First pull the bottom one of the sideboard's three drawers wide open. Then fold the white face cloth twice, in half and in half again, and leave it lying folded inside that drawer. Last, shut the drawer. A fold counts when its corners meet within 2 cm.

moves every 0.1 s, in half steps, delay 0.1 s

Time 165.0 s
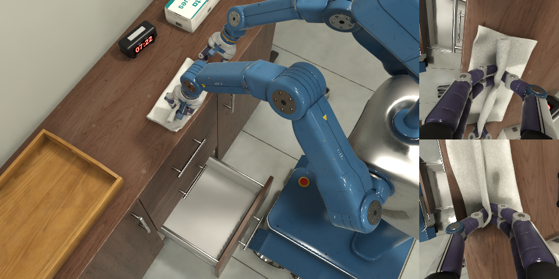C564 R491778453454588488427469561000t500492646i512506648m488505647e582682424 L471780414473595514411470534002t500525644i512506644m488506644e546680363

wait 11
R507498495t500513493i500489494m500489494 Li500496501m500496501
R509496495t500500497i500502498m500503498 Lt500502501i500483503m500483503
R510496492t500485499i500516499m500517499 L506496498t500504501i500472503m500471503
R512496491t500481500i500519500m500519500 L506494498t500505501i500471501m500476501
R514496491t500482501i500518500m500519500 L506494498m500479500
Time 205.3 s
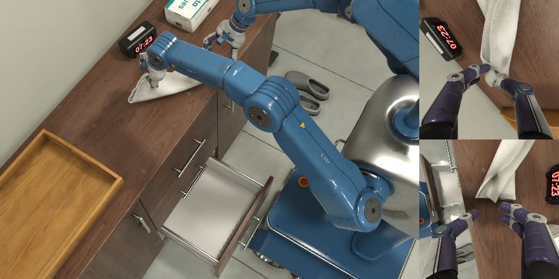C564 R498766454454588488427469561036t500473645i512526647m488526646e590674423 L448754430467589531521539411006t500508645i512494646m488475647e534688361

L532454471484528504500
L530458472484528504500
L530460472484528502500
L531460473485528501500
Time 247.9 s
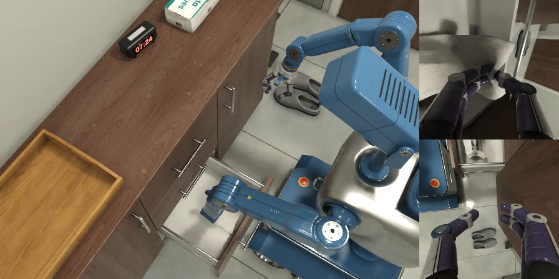C564 R555835463475596488418486556036t500473645i512526647m488526646e630727441 L516931398539568562536427558002t500514647i512496646m488495646e512811353

L516520520
L513516517
L509508507
hold
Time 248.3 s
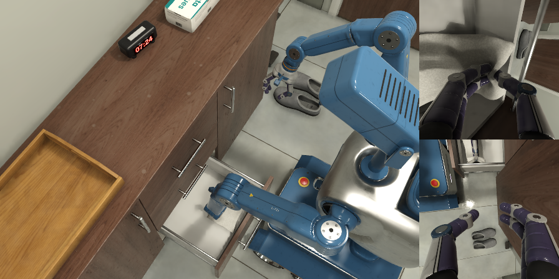C564 R555835463475596488418486556036t500473645i512526647m488526646e630727441 L519936403539568562536427558002t500514647i512496646m488495646e515817356

hold
L504496499
hold
L501496497
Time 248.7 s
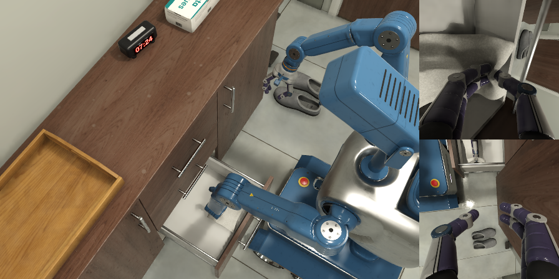C564 R555835463475596488418486556036t500473645i512526647m488526646e630727441 L520937403539568562536427558002t500514647i512496646m488495646e515817356

L495496487
L491494476
L486490464
L482490458
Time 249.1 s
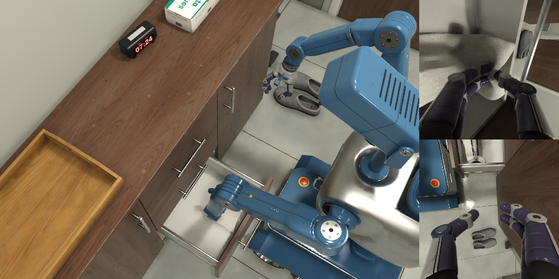C564 R555835463475596488418486556036t500473645i512526647m488526646e630727441 L518936401539568562536427558002t500514647i512496646m488495646e514817354

L481494456
L481498456
L482504458
L482508460
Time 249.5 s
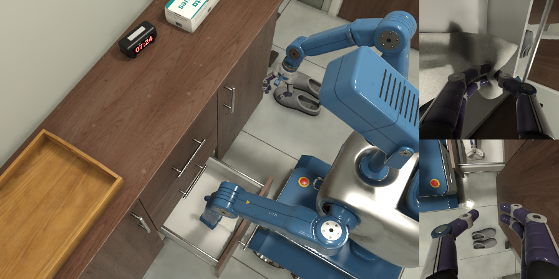C564 R555835463475596488418486556036t500473645i512526647m488526646e630727441 L514935392539568562536427558002t500514647i512496646m488495646e511816348

L484512463
L485516465
L488518468
L489520472
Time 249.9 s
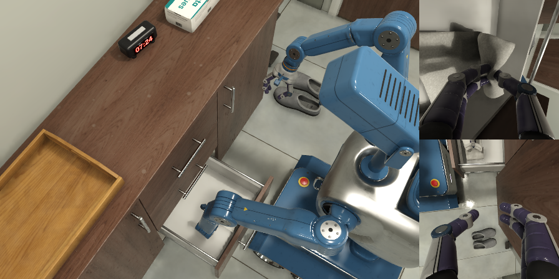C564 R555835463475596488418486556036t500473645i512526647m488526646e630727441 L510938384539568562536427558002t500514647i512496646m488495646e509819342

L491522478
L492524479
L496524484
L498524488
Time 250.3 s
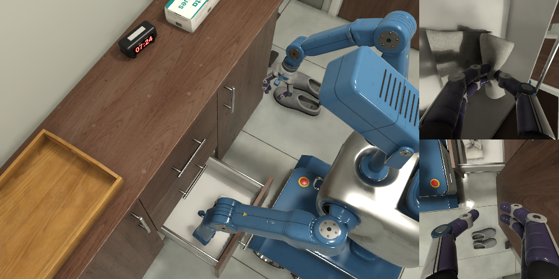C564 R555835463475596488418486556036t500473645i512526647m488526646e630727441 L507944378539568562536427558002t500514647i512496646m488495646e510826338

L498522490
L498516490
L500508494
hold
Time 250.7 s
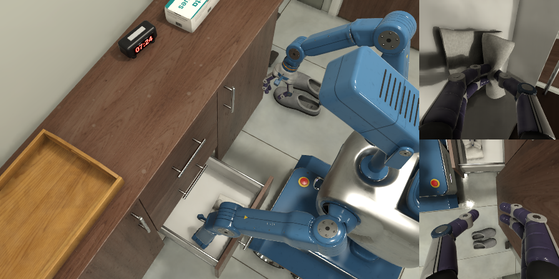C564 R555835463475596488418486556036t500473645i512526647m488526646e630727441 L506949376539568562536427558002t500514647i512496646m488495646e512832336

hold
hold
L502496495
L500498489
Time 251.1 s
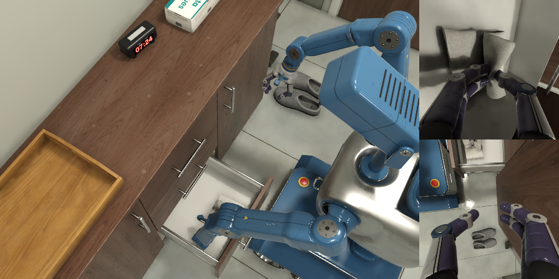C564 R555835463475596488418486556036t500473645i512526647m488526646e630727441 L506950376539568562536427558002t500514647i512496646m488495646e512832336

hold
hold
hold
L504494499m500511495
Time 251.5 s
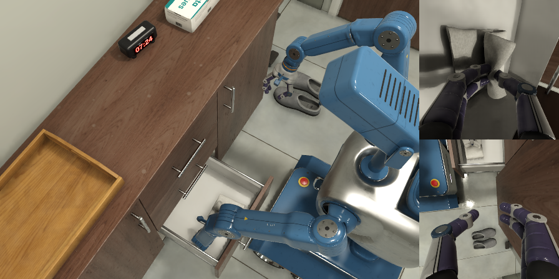C564 R555835463475596488418486556036t500473645i512526647m488526646e630727441 L506950375539568562536427558002t500514647i512496646m488495646e512833336

L504492500t500490494i500501498m500501498
L503492503t500508498i500483501m500483501
L503494503t500521499i500477501m500472501
L503494503t500524500i500471501m500475501
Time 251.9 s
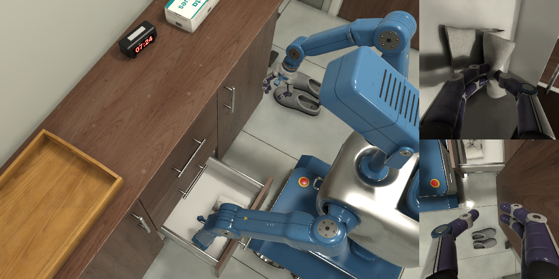C564 R555835463475596488418486556036t500473645i512526647m488526646e630727441 L506949375539568562536427558013t500517645i512488646m488487646e511832336

L505492502t500517500m500481500
L505492502t500506500i500489500m500491500
L505492502m500496500
hold
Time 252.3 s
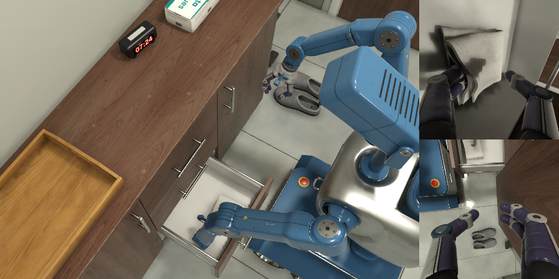C564 R555835463475596488418486556036t500473645i512526647m488526646e630727441 L507948376539568562536427558056t500538645i512465647m488465647e511831336

L503494501
L503492503
L505492502
L505492502
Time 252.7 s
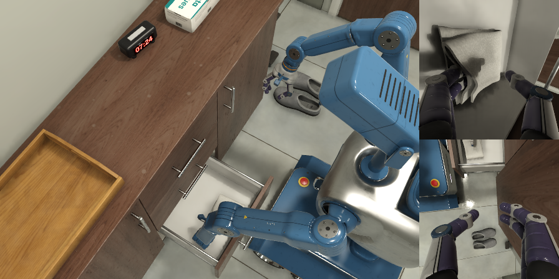C564 R555835463475596488418486556036t500473645i512526647m488526646e630727441 L507948376539568562536427558056t500537646i512464647m488464647e511830337

hold
L503494501
L505494502
L505492502
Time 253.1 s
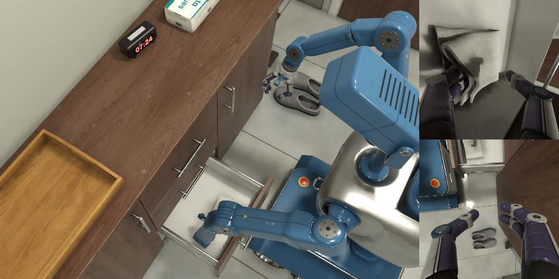C564 R555835463475596488418486556036t500473645i512526647m488526646e630727441 L507947377539568562536427558056t500537646i512464647m488464647e511829337

L503492503
L503492501
L504494500
hold
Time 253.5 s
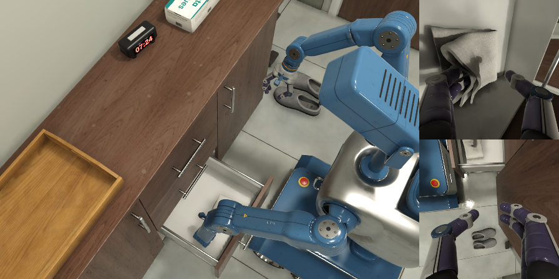C564 R555835463475596488418486556036t500473645i512526647m488526646e630727441 L508946378539568562536427558056t500537646i512464647m488464647e510828338

L503496501
hold
hold
hold
L496494491
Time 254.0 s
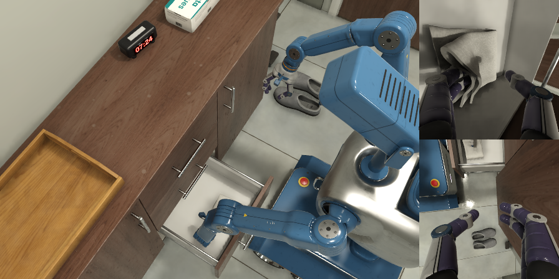C564 R555835463475596488418486556036t500473645i512526647m488526646e630727441 L508946378539568562536427558056t500537646i512464647m488464647e510828338

L491492482
L490490478
L489488476
L486488475
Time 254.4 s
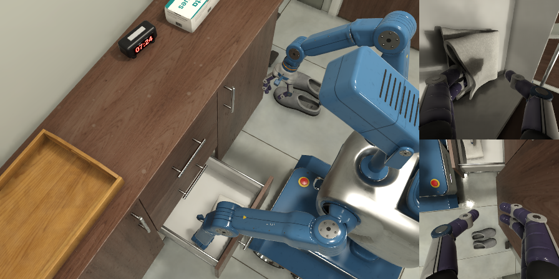C564 R555835463475596488418486556036t500473645i512526647m488526646e630727441 L506945374539568562536427558056t500537646i512464647m488464647e509827336

L486490475
L486488475
L488484475496500501500
L489478476493500505500
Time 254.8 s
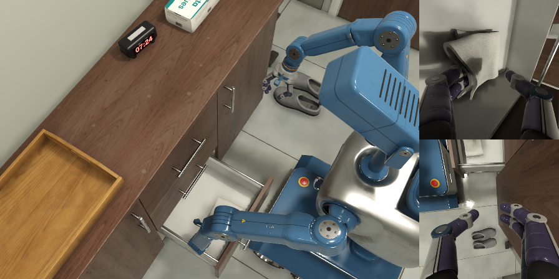C564 R555835463475596488418486556036t500473645i512526647m488526646e630727441 L503943369539568562536427558056t500537646i512464647m488464647e508826332

L488474481490500508500
L492474486488500509500
L495474487488502507500
L496474489488502507500
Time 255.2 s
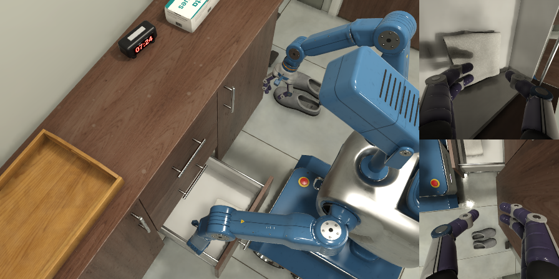C564 R555835463475596488418486556036t500473645i512526647m488526646e630727441 L500938365535575556540434563056t500537646i512464647m488464647e505817330

L496476491488500507500
L497478493489500506500
L498482494493500505500
hold
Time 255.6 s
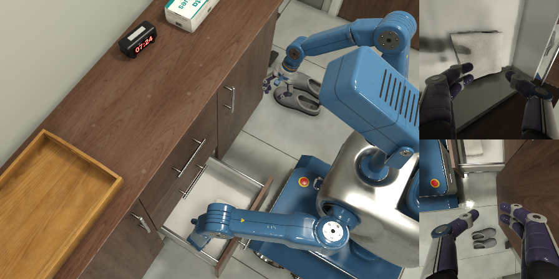C564 R555835463475596488418486556036t500473645i512526647m488526646e630727441 L499934363532581550543441568056t500537646i512464647m488464647e504808329

hold
hold
hold
L500508500493498505500t500498500i500502500m500502500
L500518500486498508500t500492499i500506499m500506499
